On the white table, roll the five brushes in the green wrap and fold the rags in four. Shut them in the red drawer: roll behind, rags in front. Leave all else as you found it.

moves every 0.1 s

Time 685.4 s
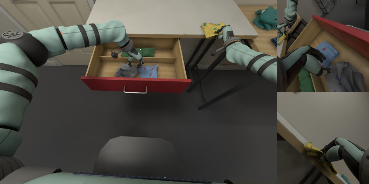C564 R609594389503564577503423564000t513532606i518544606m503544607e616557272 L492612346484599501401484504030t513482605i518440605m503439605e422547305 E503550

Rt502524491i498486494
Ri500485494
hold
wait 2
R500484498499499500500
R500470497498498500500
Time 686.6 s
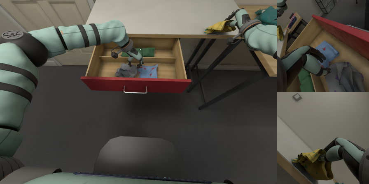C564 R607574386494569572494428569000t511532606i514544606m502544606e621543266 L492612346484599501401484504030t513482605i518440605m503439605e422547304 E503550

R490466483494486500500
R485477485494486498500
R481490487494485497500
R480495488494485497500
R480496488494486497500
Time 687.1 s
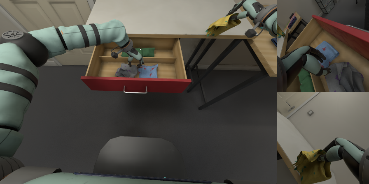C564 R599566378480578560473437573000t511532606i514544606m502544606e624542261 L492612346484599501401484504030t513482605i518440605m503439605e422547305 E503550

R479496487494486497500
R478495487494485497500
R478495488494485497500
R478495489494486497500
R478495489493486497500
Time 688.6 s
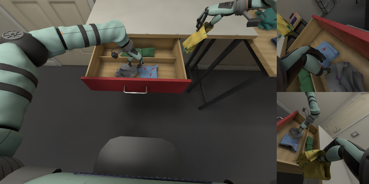C564 R562569359483598514411478541000t511532606i514544606m502544606e615538275 L492612346484599501401483504030t513482605i518440605m503439605e422547304 E503550

R476503488496488491500
R475503488496488491500
R476503488496487491500
R476502488496487491500
R475502487496488491500
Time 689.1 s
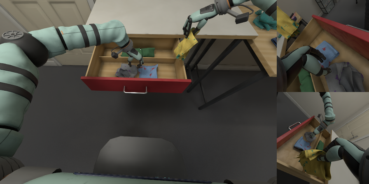C564 R549572352498600504402497520000t511532606i514544606m502544606e607536283 L492612346484599501401483504030t513482605i518440605m503439605e422547304 E503550

R475502488496488492500
R477502489496488492500
R486501493498493495500
R495499497
hold
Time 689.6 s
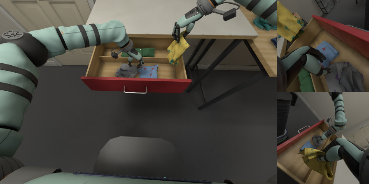C564 R541574348509600500400509504000t511532606i514544606m502544606e601535288 L492613346484599501401484504030t513482605i518440605m503439605e422547304 E503550

hold
hold
hold
R499499499
hold
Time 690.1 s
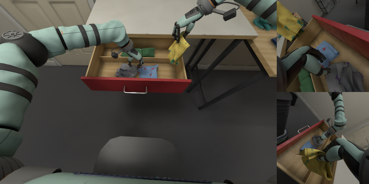C564 R541574348508600500400508504000t511532606i514544606m502544606e601535288 L492612346484599501401484504030t513482605i518440605m503439605e422547304 E503550

hold
hold
hold
hold
hold
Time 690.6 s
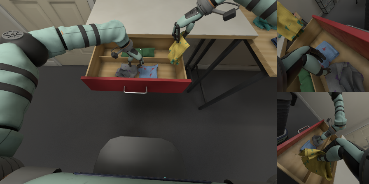C564 R541574348508600500400508504000t511532606i514544606m502544606e601535288 L492612346484599501401484504030t513482605i518440605m503439605e422547304 E503550

hold
hold
hold
hold
hold
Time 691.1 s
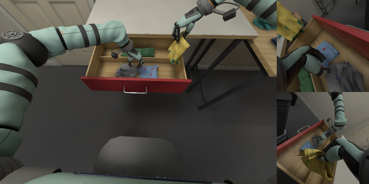C564 R541574348508600500400508504000t511532606i514544606m502544606e600535288 L492612346484599501401484504030t513482605i518440605m503439605e422547304 E503550

hold
hold
R501510498499500496500 L490495499498503501500t500497500i500501500m500502500
R503522497499500492500 L479493499496506502500m500501500
R502527496500500491500e495505504 L474493500496507502500t501491498i500504499m500502499
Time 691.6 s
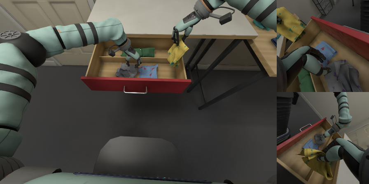C564 R542579348514599499401514504000t511532606i514544606m502544606e600536288 L487611346482598499402482509027t513480605i518440605m503440605e420547304 E503550

R501528495500500491500 L474494501496507502500t500495500i500504500m500504500
R503530495500500491500 L474496500496507502500t500496500i500504500m500505500
R505535496500500491500 L473498499496508503500i500505501m500506501
R506537498500500492500 L473498499496508504500t500497500i500504500m500505500
R503535499500500493500 L474498499496508504500t500496500i500505500m500505500
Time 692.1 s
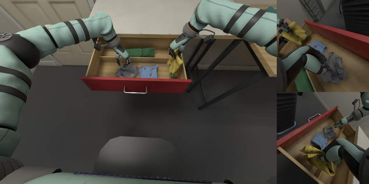C564 R545598346530595498405530504000t511532606i514544606m502544606e598542290 L473610346477597495405479524015t513474604i518447606m503447606e416547303 E503550

R490526500500500494500 L481499499497506503500t500496500i500506500m500506500
R476516501500500494500 L489500499498504502500t500496500m500505500
R469511500500500495500 L491501499499503502500t500496500i500506500m500505500
R467512499500499495500 L491501499500503502500t499496500i500506500m500506500
R466521498501499496500 L493501499500503502500t499496500i500506500m500505500
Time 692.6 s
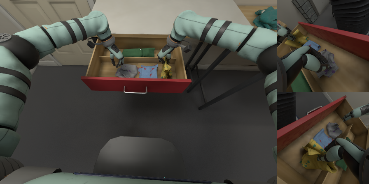C564 R533609347540592497409540503000t511532606i514544606m502544606e587547296 L465611346473596494409476533001t513468605i518454606m503454606e416548302 E503550

R467531497501500496500e466516510 L496502499499504503500t500495500
R475535497501500497500e470518507 L498502499t500497499i500504499m500502499
R484533497501500498500 Lt501491497i499507497m500504498
R492520497 Lt501489496i499508497
Lt502483493i499511495m501505497
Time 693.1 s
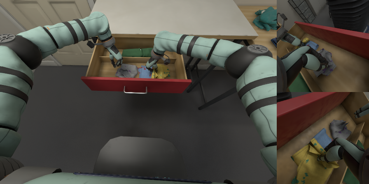C564 R521626346545589498411545504000t511532606i514544606m502544606e574555298 L464612347470595494410475536000t512465604i518458605m503459605e417548303 E503550

R501499498500500500500 Li499511495
L500499498t502490496i498507497m500503499
Lt502491496
hold
Lt503487495i498509496m501505497
